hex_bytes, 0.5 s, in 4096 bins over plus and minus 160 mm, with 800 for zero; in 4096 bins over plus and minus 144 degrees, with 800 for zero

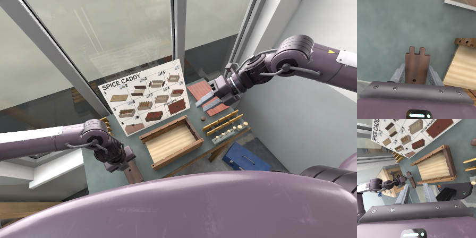R 92 398 302, -70 71 -11, 70 71 10, 37. L -239 640 145, -1 100 0, 81 1 58, 57. Base. Camera 711, 0 85 53, 100 0 0

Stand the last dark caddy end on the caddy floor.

804803BA380080080097978DA4048A87F7CA63591E800800800
